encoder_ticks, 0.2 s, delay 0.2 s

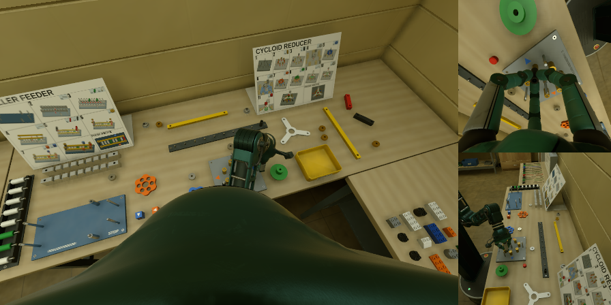R joints 15 5 121 -24 -93 -149, 412 -136 111, 1 0 -100, -59 81 -1, 8, tips 0 -12 151, 10 6 151, -12 7 152. Torso joints 716. Base. Camera 95 -5 792, 48 -4 -88, -8 -100 0
2222,2110,3425,1779,995,349,8,0,-12,151,10,6,151,-12,7,152,716,0,0,2048

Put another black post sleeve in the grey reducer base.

2229,2071,3474,1775,980,346,0,0,1,144,-8,-4,140,8,-5,139,716,0,0,2048
